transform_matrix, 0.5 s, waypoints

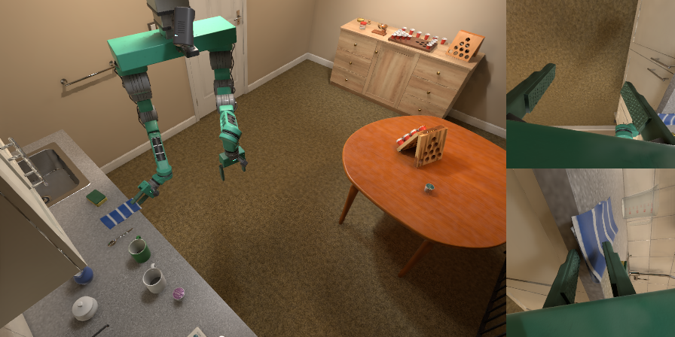R 284 -490 -1, 25 -90 -35, 9 -34 94, 35. L 568 -8 255, 0 0 -100, 0 -100 0, 104. Base. Camera 1421 -411 1301, -58 35 -73, 52 86 0
right matrix: 0.963 0.093 0.255 0.284 0.271 -0.339 -0.901 -0.490 0.003 0.936 -0.351 -0.001; gripper: 0.035
left matrix: 1.000 0.000 0.000 0.568 0.000 -1.000 0.000 -0.008 0.000 0.000 -1.000 0.255; gripper: 0.104
base: 0.000 0.000 0.000

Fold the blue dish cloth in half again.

right matrix: 0.962 0.094 0.255 0.284 0.272 -0.339 -0.901 -0.490 0.002 0.936 -0.352 -0.001; gripper: 0.000
